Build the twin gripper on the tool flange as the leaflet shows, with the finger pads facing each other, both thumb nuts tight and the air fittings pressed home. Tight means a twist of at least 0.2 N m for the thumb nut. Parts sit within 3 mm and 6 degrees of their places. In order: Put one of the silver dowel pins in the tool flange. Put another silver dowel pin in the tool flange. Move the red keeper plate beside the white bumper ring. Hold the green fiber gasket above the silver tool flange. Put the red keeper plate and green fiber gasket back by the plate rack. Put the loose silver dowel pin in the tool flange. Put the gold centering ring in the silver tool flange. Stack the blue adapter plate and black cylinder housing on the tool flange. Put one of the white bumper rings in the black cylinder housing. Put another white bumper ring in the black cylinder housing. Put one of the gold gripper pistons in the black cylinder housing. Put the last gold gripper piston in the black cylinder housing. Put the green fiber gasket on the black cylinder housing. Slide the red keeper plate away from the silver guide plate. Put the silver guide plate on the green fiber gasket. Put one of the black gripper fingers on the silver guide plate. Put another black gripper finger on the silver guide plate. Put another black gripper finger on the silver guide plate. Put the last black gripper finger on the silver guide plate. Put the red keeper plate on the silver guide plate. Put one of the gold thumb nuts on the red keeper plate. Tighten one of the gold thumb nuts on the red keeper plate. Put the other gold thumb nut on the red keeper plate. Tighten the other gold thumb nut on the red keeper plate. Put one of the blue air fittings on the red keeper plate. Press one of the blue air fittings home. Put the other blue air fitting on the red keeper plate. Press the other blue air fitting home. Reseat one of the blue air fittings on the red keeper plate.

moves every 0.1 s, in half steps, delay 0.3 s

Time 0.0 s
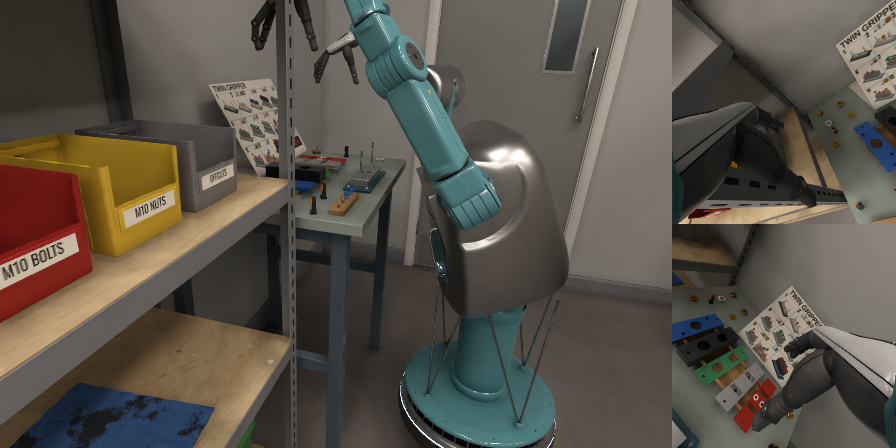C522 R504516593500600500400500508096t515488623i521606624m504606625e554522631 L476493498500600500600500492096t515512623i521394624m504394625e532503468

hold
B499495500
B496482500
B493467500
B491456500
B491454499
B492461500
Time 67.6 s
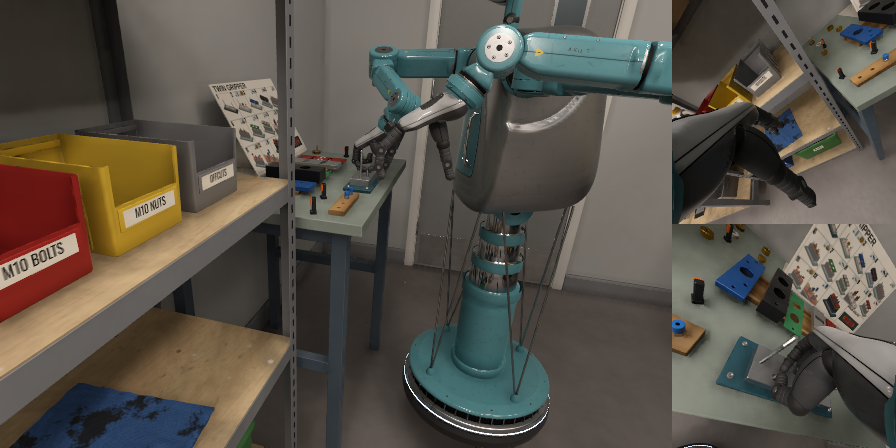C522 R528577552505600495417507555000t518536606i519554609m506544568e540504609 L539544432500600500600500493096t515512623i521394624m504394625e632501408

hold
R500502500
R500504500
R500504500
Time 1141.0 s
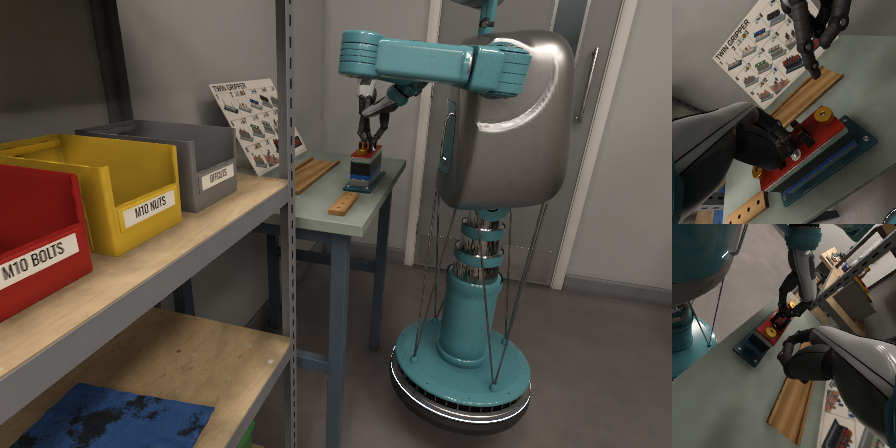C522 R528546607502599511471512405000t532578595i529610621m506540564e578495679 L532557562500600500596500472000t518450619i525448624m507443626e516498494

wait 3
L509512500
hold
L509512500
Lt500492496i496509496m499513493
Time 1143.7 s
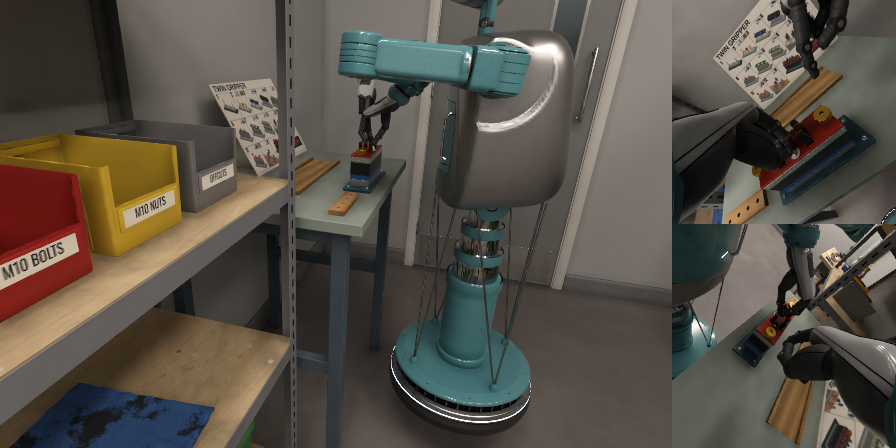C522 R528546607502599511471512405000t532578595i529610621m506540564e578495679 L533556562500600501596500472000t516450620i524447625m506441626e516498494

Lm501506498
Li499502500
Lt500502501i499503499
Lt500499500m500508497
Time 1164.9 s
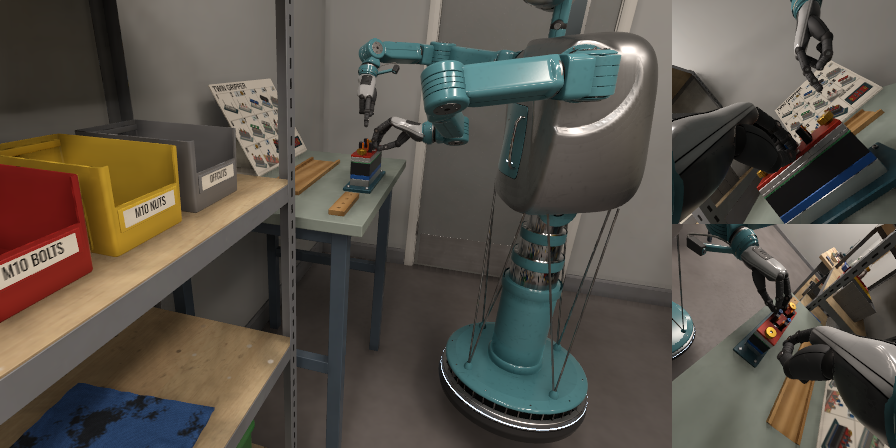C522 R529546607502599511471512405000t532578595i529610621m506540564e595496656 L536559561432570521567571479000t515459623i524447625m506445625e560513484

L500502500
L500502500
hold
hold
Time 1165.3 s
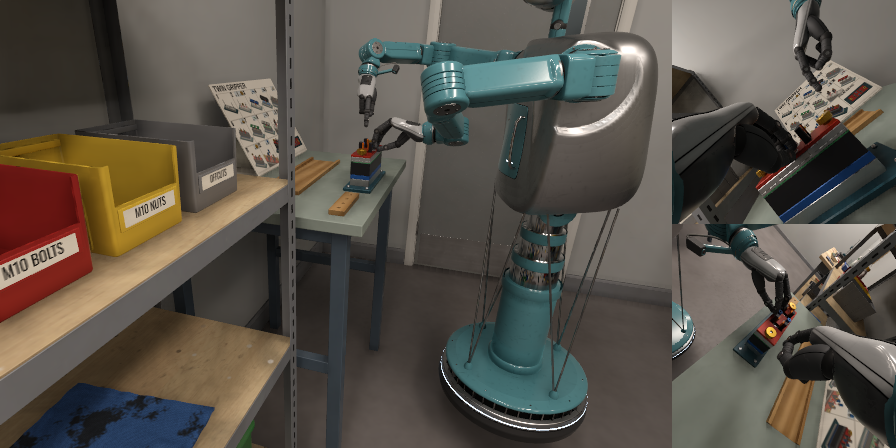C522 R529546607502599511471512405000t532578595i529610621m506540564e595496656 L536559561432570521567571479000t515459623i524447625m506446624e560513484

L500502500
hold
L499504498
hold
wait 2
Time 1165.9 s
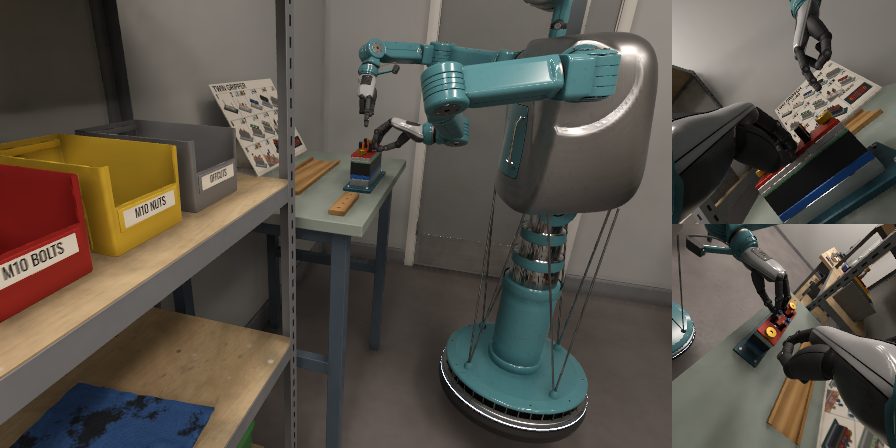C522 R529546607502599511471512405000t532578595i529610621m506540564e595496656 L536560561432570521567571479000t515459623i524447625m506446624e560514484

hold
L500504500
hold
L500504500
hold
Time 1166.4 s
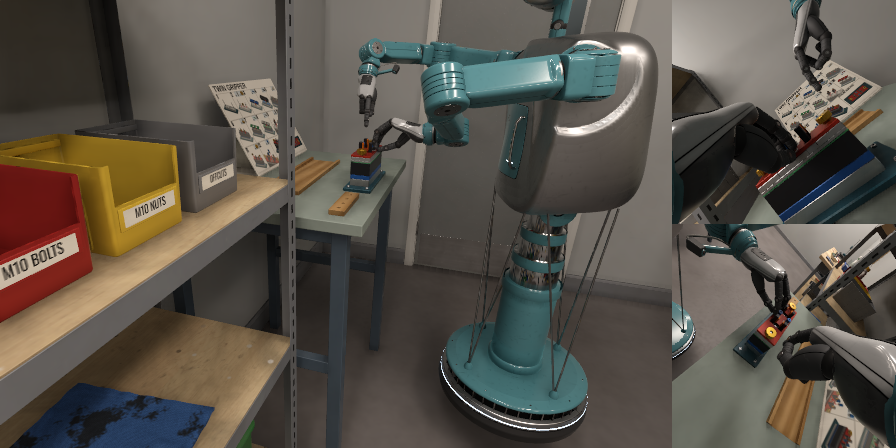C522 R529546607502599511471512405000t532578595i529610621m506540564e595496656 L536560561432570521567571479000t515459623i524446625m506446624e560514484

L502504499
hold
hold
L502504499
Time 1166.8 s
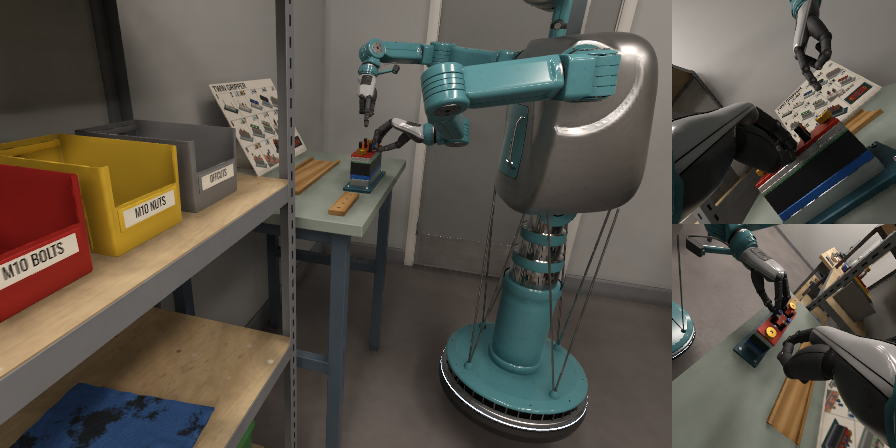C522 R529546607502599511471512405000t532578595i529610621m506540564e595496656 L536560560432570521567571480000t515459623i524445625m506446624e560514484

hold
Li499503499
hold
hold
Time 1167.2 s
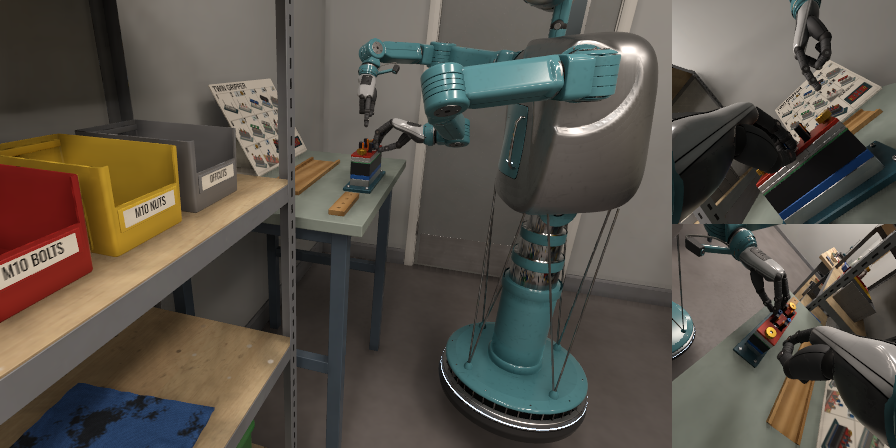C522 R529546607502599511471512405000t532578595i529610621m506540564e595496656 L537560560432570521567571480000t515459623i524444626m506446624e560514484

R500500496 L502502499
R501498488
R502498481 L502502499
R502498477 L504502498t500501500
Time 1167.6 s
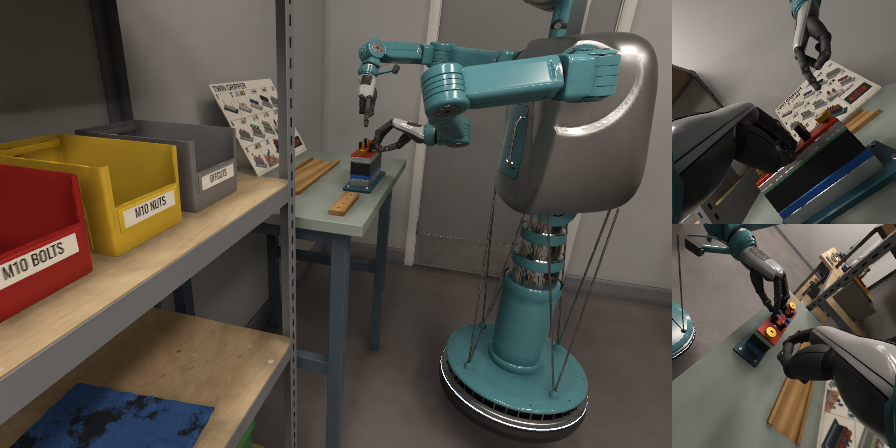C522 R529546607502599511471512405000t532578595i529610621m506540564e595496656 L537560560432570521567571480000t515459623i524444626m506446624e560514484

R504498476
R504498476 L504500498
R502496477 L504500500
R501496475 L504500500t500499501i500503500m501503501
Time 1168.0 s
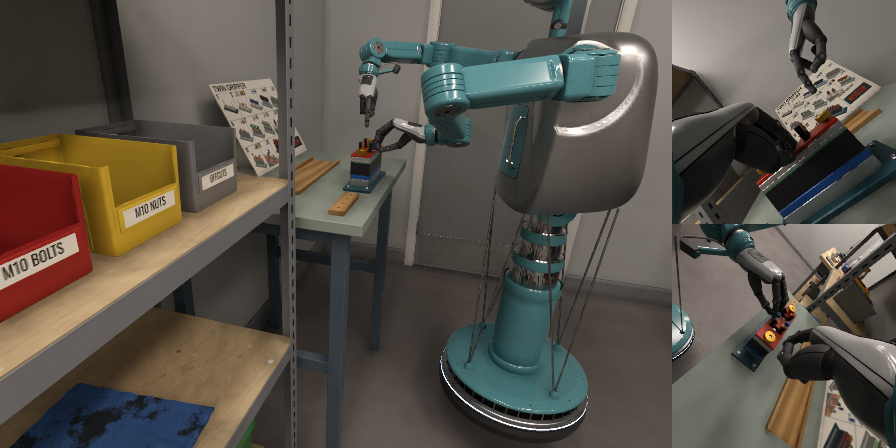C522 R529546603502599511471512405000t532578595i529610621m506540564e595496655 L537560560432570521567571479000t515459623i524446625m506446624e560514484

R503498474 L505498497
R504498476 L508496494t500499501
R504498476 L507496492t500497501i500501500m500502500
R502498477 L506496490t501497499i500502500m499502499e498490496
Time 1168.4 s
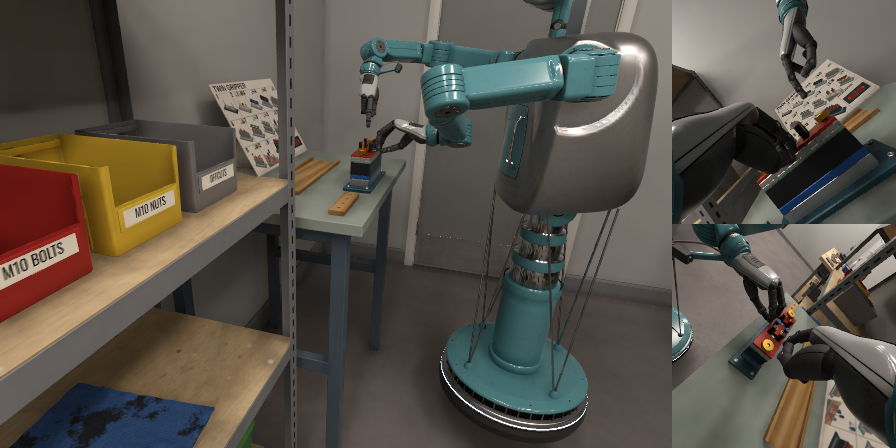C522 R530545597502599511471512405000t532578595i529610621m506540564e593495653 L538560560432570521567571479000t515460623i524448625m506447625e560515484

R502498477 L508496489t501496499m499503499
R504498476e493490490 L511496490
R503498474 L511498490
R503498474 L508496489i499502499
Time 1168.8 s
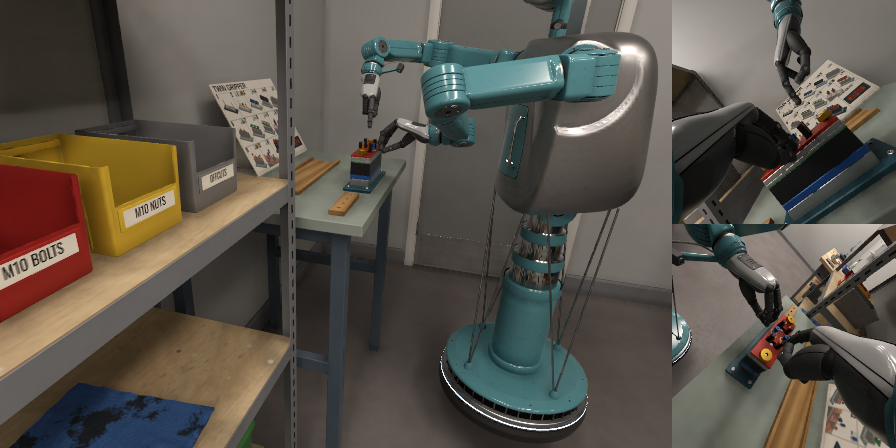C522 R531545593502599511471512405000t532578595i529610621m506540564e592495651 L540560558432570521567571479000t515459625i524449626m507449626e560514483

R504500476 L507496492
R504502476 L506498495
R502506477 L505500496
R502508477 L503500496
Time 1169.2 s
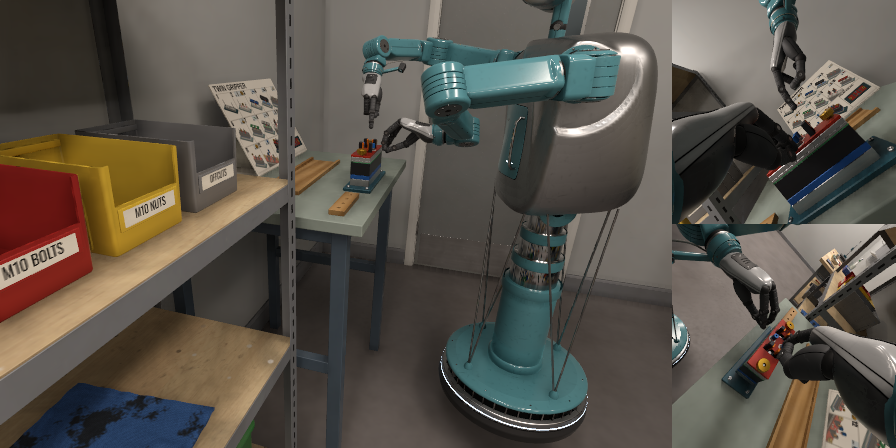C522 R531544587502599512471512405000t532578595i529610621m506540564e590493649 L542559556432570521567571479000t515459624i524450626m506450625e560514482

R502510477
R503512479
R501516484
R499518489
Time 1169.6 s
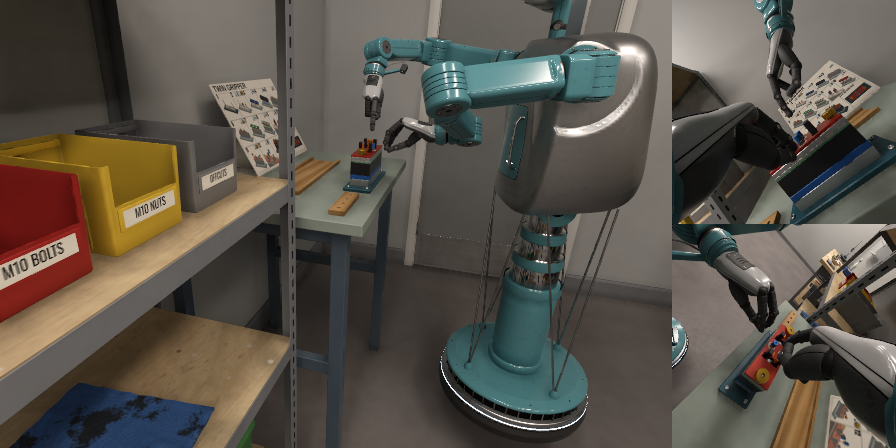C522 R532545582502599511471512405000t532578595i529610621m506540564e589494647 L543558555432570521567571479000t515459624i524450625m506450625e560514481

R499518494
R501514497
R500508500
hold
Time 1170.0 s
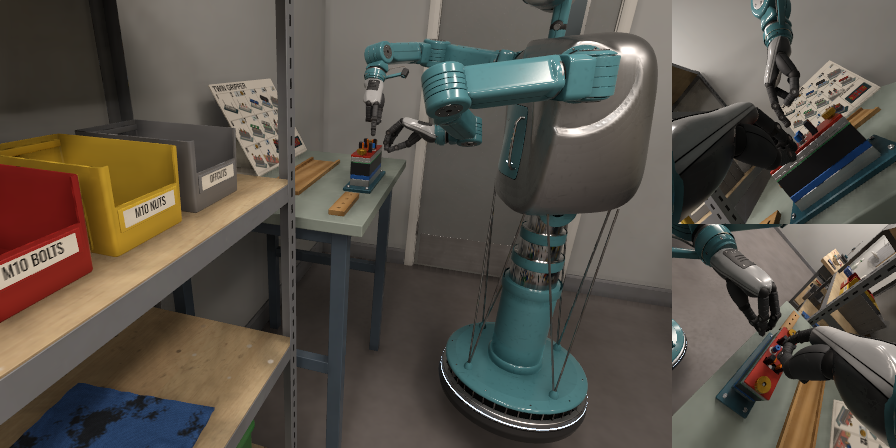C522 R532549578502599511471512405000t532578595i529610621m506540564e587495645 L543558555432570521567571479000t515459624i524450625m506450625e560514481

R500500500
hold
hold
hold
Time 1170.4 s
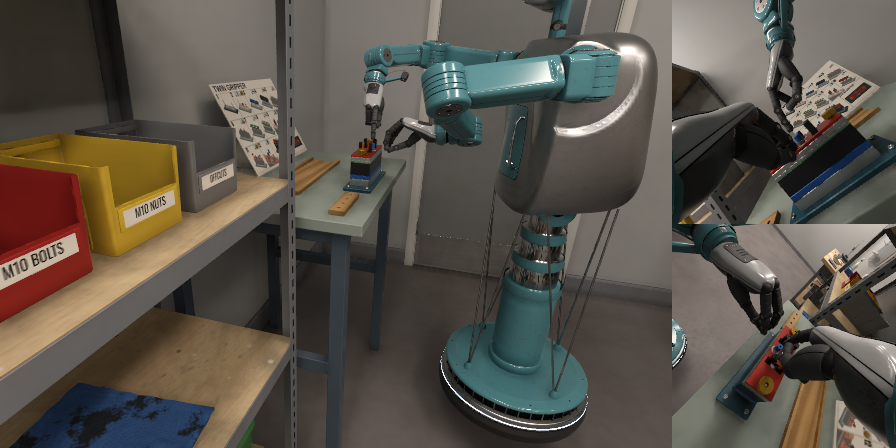C522 R532550578502599511471512405000t532578595i529610621m506540564e587496645 L543558555432570521567571479000t515459624i524450625m506450625e560514481

L500498500
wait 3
R500502500
R500504500
R501504502
R503506501
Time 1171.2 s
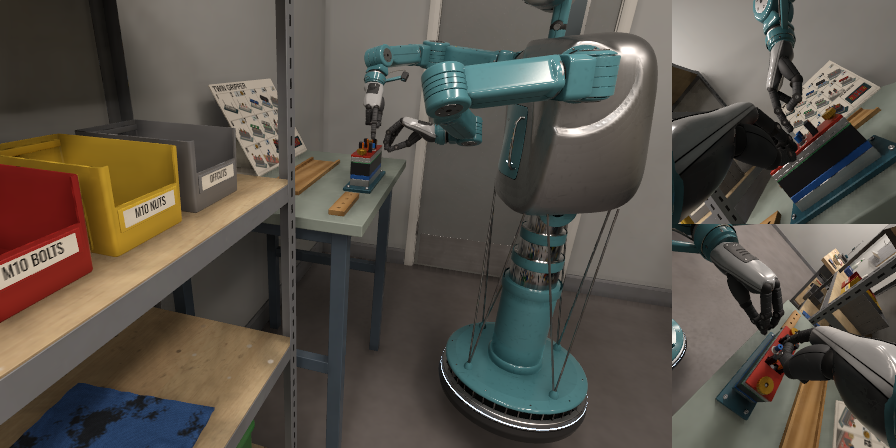C522 R532550578502599511471512405000t532578595i529610621m506540564e587496645 L543558555432570521567571479000t515459624i524450625m506450625e560513481

R502506499
R500506500e499496498
R500506500
R500504500
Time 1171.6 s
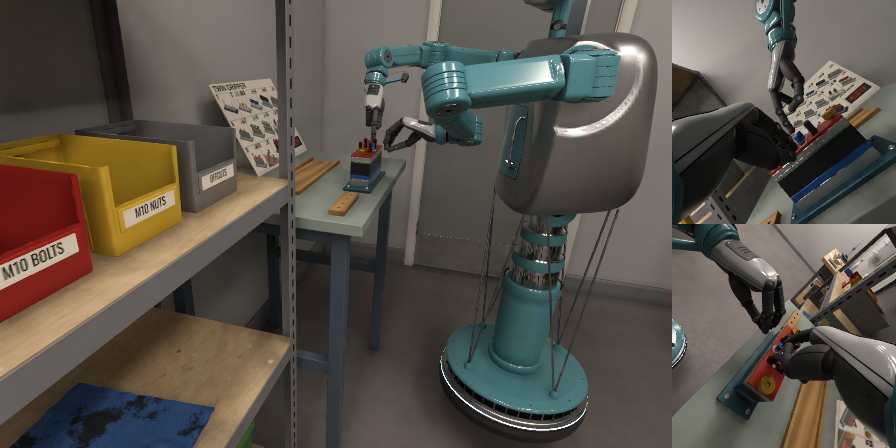C522 R533552578502599511471512405000t532578595i529610621m506540564e587497645 L543558555432570521567571479000t515459624i524450625m506450625e560513481

R500506500
hold
hold
hold
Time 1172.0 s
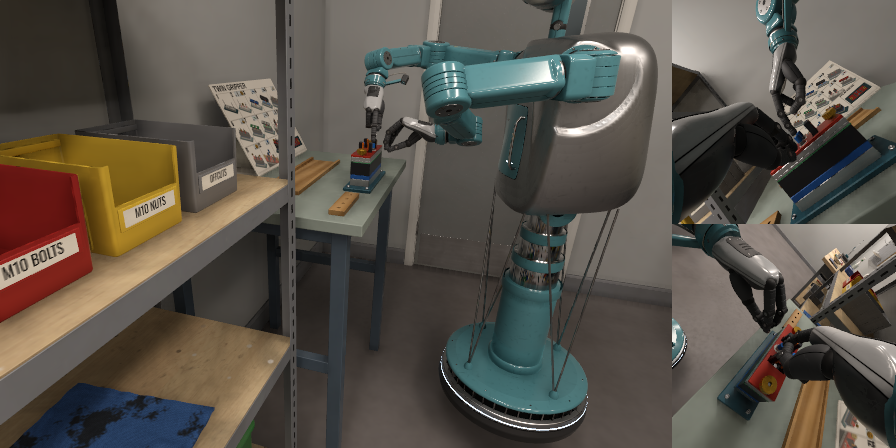C522 R533553578502599511471512405000t532578595i529610621m506540564e587496645 L543558555432570521567571479000t515459624i524450625m506450625e560513481

R500502500
R500506500
R500508500
R500508500
R500510500
R500514500i499499501
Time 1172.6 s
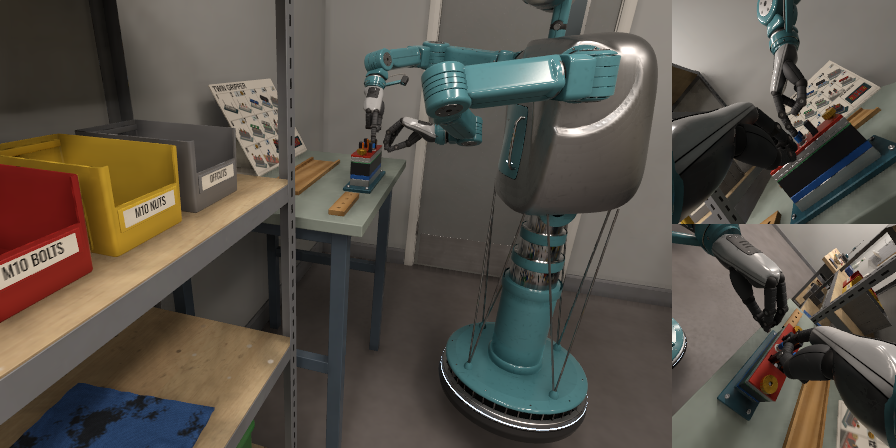C522 R532553578502599511471511405000t532578595i529610621m506540564e587497645 L543558555432570521567571479000t515459624i524450625m506450625e560513481

R501516502i499498501
R501516502
hold
Ri499495502
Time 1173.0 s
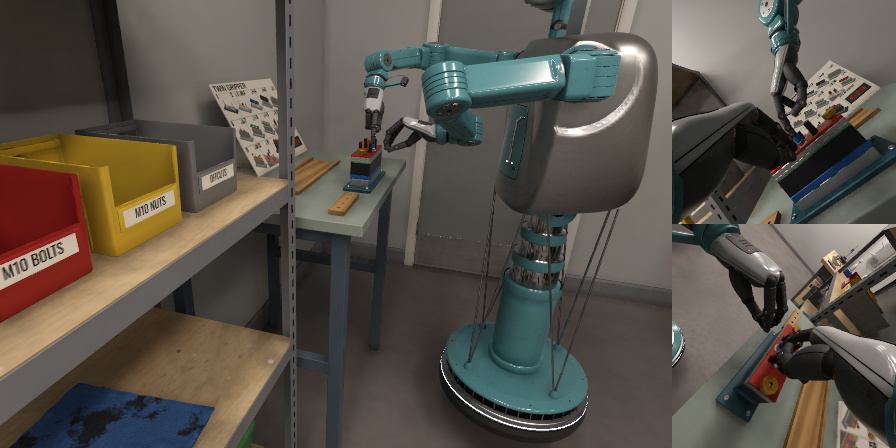C522 R532554577502600510471510405000t532578595i529613620m506540564e587498645 L543558555432570521567571479000t515459624i524450625m506450625e560513481

R502514504i499494502
hold
Ri499493502
Ri499493503
